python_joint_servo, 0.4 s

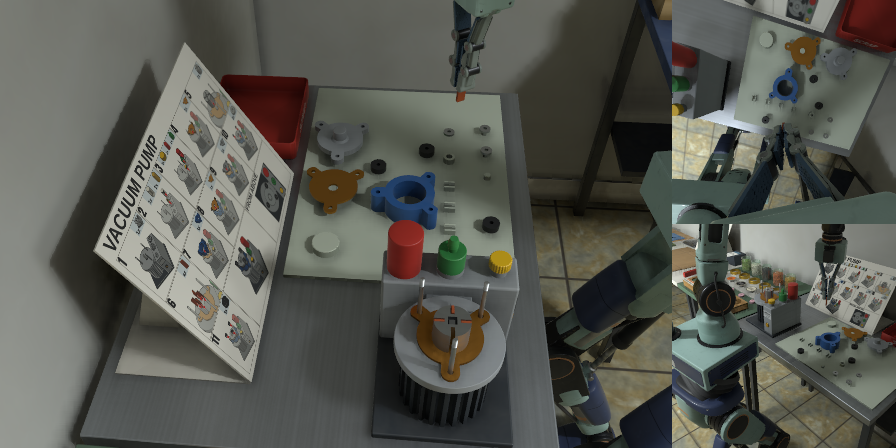R joints 25 4 -6 114 1 61 -52, 363 -199 266, 1 0 -100, 35 -94 0, 3. Torso joints 351. Base. Camera 602 641 873, -4 -68 -73, -100 9 -2
arm.servo_j([0.439, 0.077, -0.107, 1.991, 0.014, 1.067, -0.907])
arm.gripper.move(0.003)
torso.move(0.351)
base.move(0.000, 0.000, 0.000)

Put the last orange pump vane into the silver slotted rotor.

arm.servo_j([0.328, 0.029, -0.007, 2.027, 0.002, 1.086, -0.926])
arm.gripper.move(0.000)
